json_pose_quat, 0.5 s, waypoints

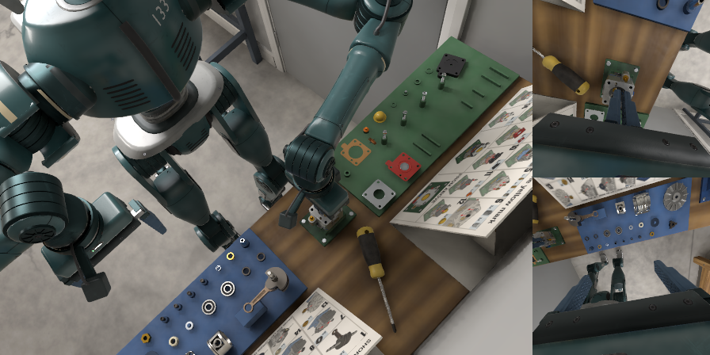R 348 -229 298, 0 0 -100, 0 -100 0, 110. L 435 67 82, 0 0 -100, -100 0 0, 4. Base. Camera 692 -94 888, -42 14 -89, 66 72 -20
{"right": {"position": [0.348, -0.229, 0.298], "rotation": [0.001, -1.000, 0.001, 0.000], "gripper": 0.110}, "left": {"position": [0.435, 0.067, 0.082], "rotation": [0.000, -0.708, 0.706, 0.001], "gripper": 0.004}, "base": [0.000, 0.000, 0.000]}

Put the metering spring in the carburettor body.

{"left": {"position": [0.435, 0.066, 0.077], "gripper": 0.000}}
